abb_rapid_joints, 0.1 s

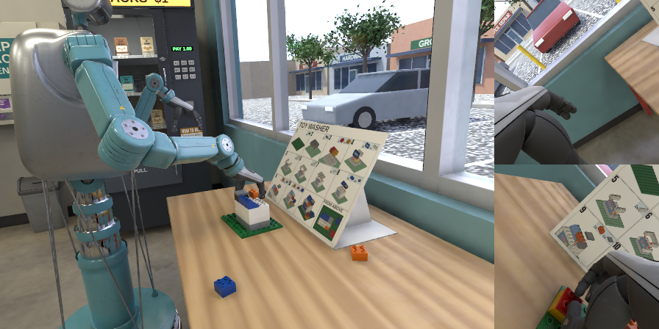R joints 9 49 -27 102 23 -52 39, 444 -343 29, -3 0 -100, 100 -5 -3, 2, tips 17 34 105, 19 58 105, 6 43 74. L joints 18 -7 -27 137 -19 -115 14, 395 104 242, 0 0 -100, -100 0 0, 96, tips 15 12 123, 21 -106 124, 4 -106 125. Torso joints 318. Base. Camera 24 -1159 385, 44 87 -24, 88 -47 -7
T_ROB_R: MoveAbsJ [8.8,49.0,-26.7,102.4,22.9,-51.6,38.7], vmax, fine, tool0;
T_ROB_R: g_MoveTo 1.8;
T_ROB_R: Set_thumb [17.2,34.2,104.6];
T_ROB_R: Set_index [18.8,58.4,105.2];
T_ROB_R: Set_middle [6.4,43.5,74.5];
T_ROB_L: MoveAbsJ [18.1,-6.7,-27.0,136.9,-18.7,-115.1,14.2], vmax, fine, tool0;
T_ROB_L: g_MoveTo 96.0;
T_ROB_L: Set_thumb [15.2,12.0,123.1];
T_ROB_L: Set_index [21.2,-105.7,124.2];
T_ROB_L: Set_middle [4.1,-106.2,125.3];
Set_torso [318.3];
Set_base [0.0,0.0,0.0];

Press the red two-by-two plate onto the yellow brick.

T_ROB_R: MoveAbsJ [8.1,48.6,-26.6,102.2,21.9,-50.9,39.1], vmax, fine, tool0;
T_ROB_R: g_MoveTo 5.5;
T_ROB_R: Set_thumb [18.1,32.7,107.6];
T_ROB_R: Set_index [16.7,63.9,110.2];
T_ROB_R: Set_middle [6.3,44.3,74.4];
T_ROB_L: MoveAbsJ [18.3,-6.8,-27.0,136.8,-18.7,-115.2,14.2], vmax, fine, tool0;
Set_base [0.0,-0.1,0.0];
